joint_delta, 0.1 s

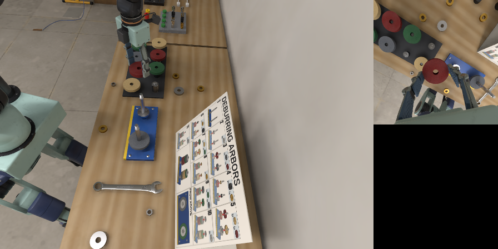R joints -8 27 56 101 -24 64 11, 326 362 196, 0 1 -100, 86 -50 0, 72. Torso joints 330. Base. Camera 600 -221 758, -6 56 -83, 97 23 9

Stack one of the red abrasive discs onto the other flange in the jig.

R573484520509509512445491
